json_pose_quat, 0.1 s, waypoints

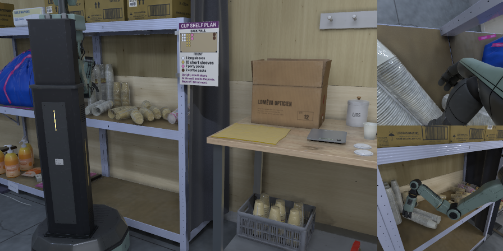R 705 161 971, 39 -36 -85, -8 90 -42, 79, tips 13 4 147, 27 104 150, 5 100 150, -16 98 145. Base. Camera -1813 -900 1326, 97 11 -23, 11 -99 -1
{"arm": {"position": [0.705, 0.161, 0.971], "rotation": [0.188, -0.082, 0.957, -0.205], "gripper": 0.079, "thumb": [0.013, 0.004, 0.147], "index": [0.027, 0.104, 0.150], "middle": [0.005, 0.100, 0.150], "ring": [-0.016, 0.098, 0.145]}, "base": [0.000, 0.000, 0.000]}

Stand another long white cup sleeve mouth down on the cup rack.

{"arm": {"position": [0.690, 0.180, 0.949], "rotation": [0.136, -0.060, 0.956, -0.252], "index": [0.027, 0.104, 0.149], "middle": [0.005, 0.101, 0.150], "ring": [-0.017, 0.099, 0.145]}, "base": [0.001, 0.000, 0.001]}
